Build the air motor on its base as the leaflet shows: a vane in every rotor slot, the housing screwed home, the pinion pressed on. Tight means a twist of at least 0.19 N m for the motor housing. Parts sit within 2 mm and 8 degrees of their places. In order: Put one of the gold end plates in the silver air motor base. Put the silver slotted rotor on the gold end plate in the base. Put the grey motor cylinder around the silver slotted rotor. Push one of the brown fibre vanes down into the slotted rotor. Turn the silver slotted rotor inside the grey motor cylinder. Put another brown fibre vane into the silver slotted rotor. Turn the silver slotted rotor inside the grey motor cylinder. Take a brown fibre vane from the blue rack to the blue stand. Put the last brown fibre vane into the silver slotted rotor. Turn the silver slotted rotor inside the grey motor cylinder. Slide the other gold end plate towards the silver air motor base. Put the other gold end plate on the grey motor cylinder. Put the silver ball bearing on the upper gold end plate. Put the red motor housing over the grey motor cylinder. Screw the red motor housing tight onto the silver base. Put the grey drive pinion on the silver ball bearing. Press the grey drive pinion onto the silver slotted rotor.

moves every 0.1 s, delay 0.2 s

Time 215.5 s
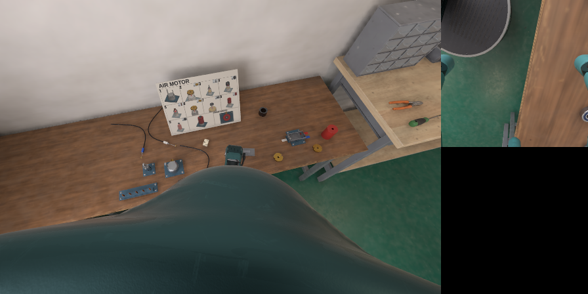C564 R514726307500600500514500599148t500416653i573542653m427542653e508642265

hold
R502500500500499500500t500506500i495497500m505497500
R504500499500497500500t500512500i490494500m510494500
R509499498500494500500t500511500i490494500m510494500
R514498497500492500500t500509500i491495500m509495500
R518496497500489500500t500506500i491495500m509495500
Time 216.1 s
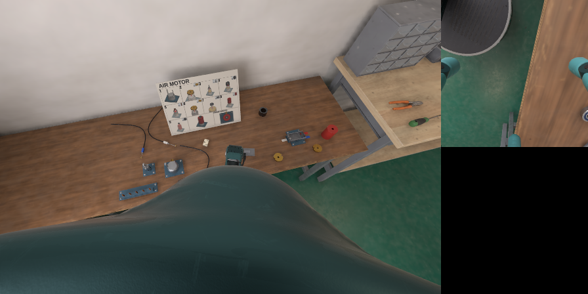C564 R516726307500600500511500599134t500425653i565538653m435538653e508642265

R521495496500486500500t500505500i491495500m509495500
R523496495500484500500t500505500i491495500m509495500
R524496495500484499500t500507500i491495500m509495500
R525495496500484499500t500508500i491495500m509495500
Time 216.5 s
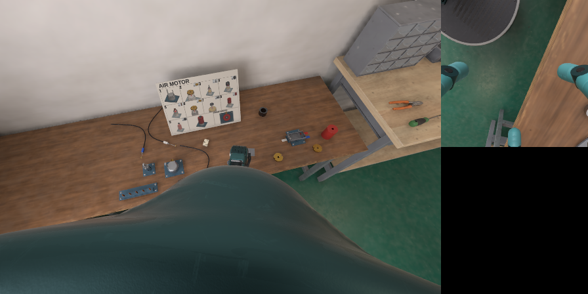C564 R523725306499600500494500600112t500433653i554531653m446531653e509642264

R526493497500484499500t500508500i490494500m510494500
R527490496500485499500t500508500i496498500m504498500
R529486494500485499500t500508500i496498500m504498500
R531482493500485500500t500508500i497498500m503498500
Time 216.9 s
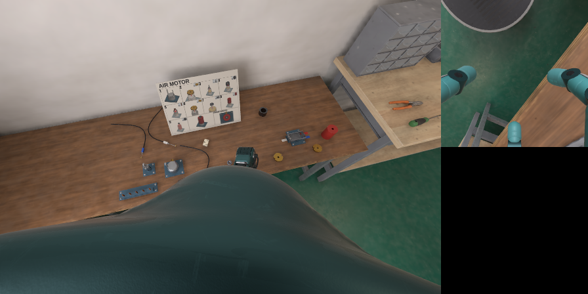C564 R534722304500600500471500596089t500443653i543525653m457525653e510642262

R532477494500485500500t500504500
R529477495500487499500t500505500
R524480495500489499500t500503499i495497499m505497499
R517485497500492499500t500511498i486492497m514492497
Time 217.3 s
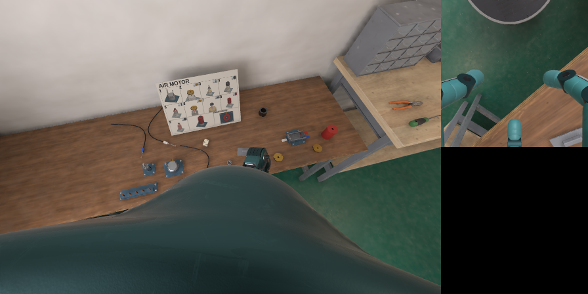C564 R547714302499600501452499588079t500451653i540523653m460523653e511643259

R511490499500495499500t500501500i501500500m499500500
R505495500
R502498500499499500500i507504501m493504501
hold
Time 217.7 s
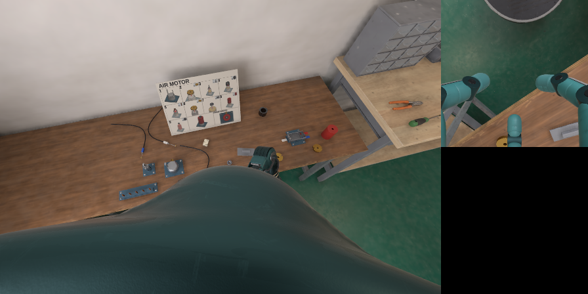C564 R553709300500600501443499582066t500457652i535520652m465520652e511643257

R500500500500500500500
hold
hold
B504500498
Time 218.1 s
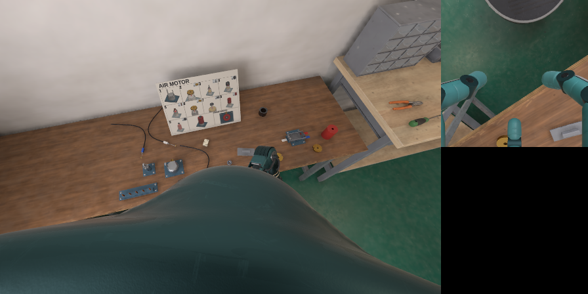C564 R553708300500600500443500582075t500454653i539523652m461523652e512643257

B513500494
B527500488
B540499482
B551499477
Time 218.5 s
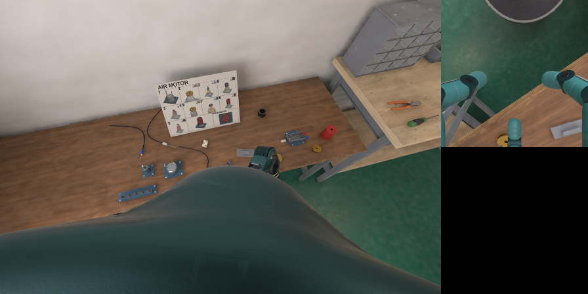C564 R553708301500600501443499582075t500454653i539523652m461523652e512643258

B559499474
R501501502 B565498473
B567498470
R501500499 B565498471
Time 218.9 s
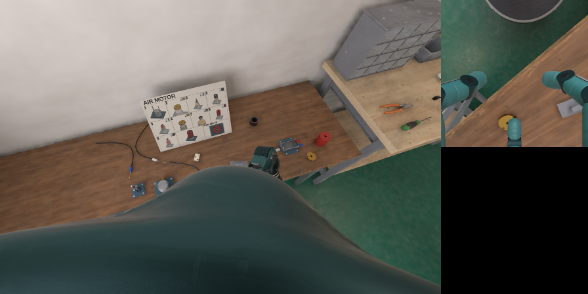C564 R553708300500600500443500582075t500454653i539523652m461523652e511643254

B561498474
B554499477
B545499482
B532499486
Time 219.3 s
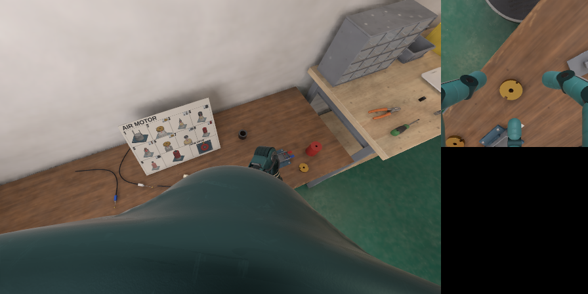C564 R553708300500600500443500582075t500454653i539523652m461523652e511643254

B519500491
hold
hold
hold
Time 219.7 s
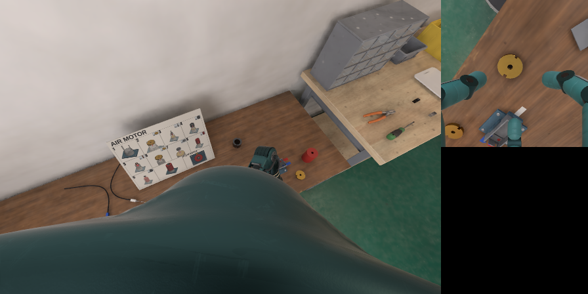C564 R553709299500600500443500582075t500454653i539523652m461523652e511643255

hold
R500500502
hold
hold
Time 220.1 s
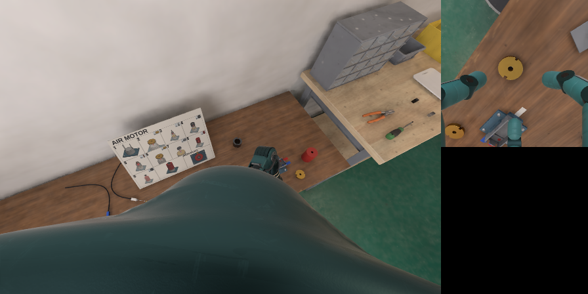C564 R553708301500600500443499582075t500454653i539523652m461523652e512643258

hold
hold
R500505499t500501500i499499500m501499500
R501511499t500508498i490494498m510494498
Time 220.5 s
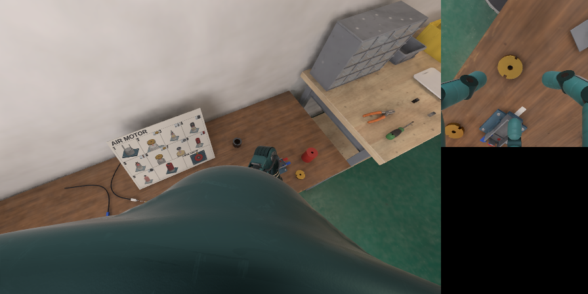C564 R553708300500600500443500582075t500454653i539523652m461523652e512643257

R502520498500501500500t500502500i498499500m502499500
R503526498t500507499i491495499m509495499
R503529496500501500500t500499501i503502501m497502501
R503527497
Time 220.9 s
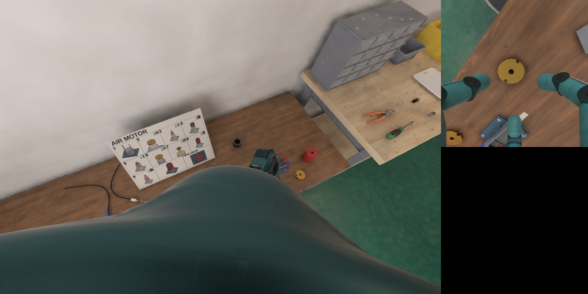C564 R554714300500600500444500583064t500458652i534520652m466520652e512643257

R503520498
R502513499i502501500m498501500
Rt500499500
R500502500
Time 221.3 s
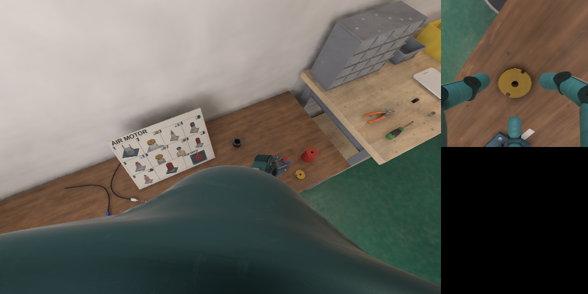C564 R555724299500600500444500583067t500458653i536521652m464521653e514642260

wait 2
R500501501
R500504501
R500508501
R500511501
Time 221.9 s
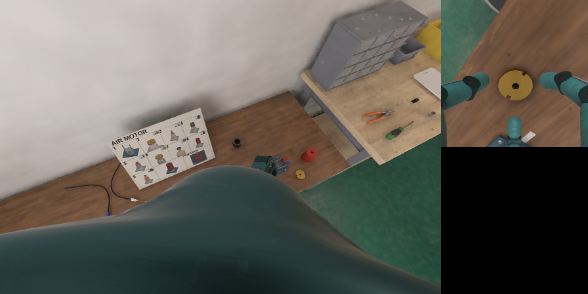C564 R555725299500600500444500583068t500458653i537521652m463521652e514642261

R500512501500501500500
R500511501
R500508501
R500505501
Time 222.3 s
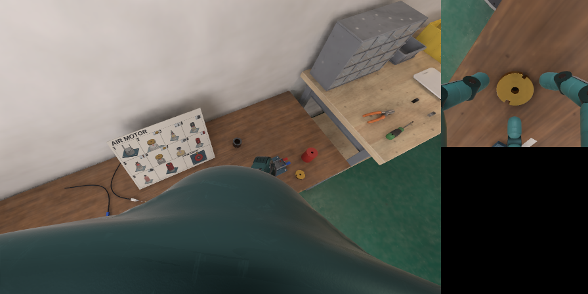C564 R555729299500600500444500583068t500458653i537521652m463521652e515642263

R500503500
hold
hold
hold
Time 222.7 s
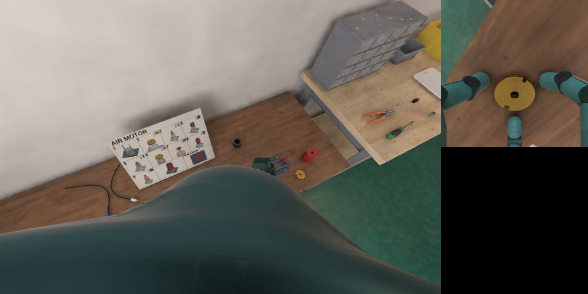C564 R555732299500600500445500583068t500458653i537521652m463521652e516641265

R500501499
R500502499
R500502499500499500500
R499503499
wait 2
R499502499t500503500i498499500m502499500
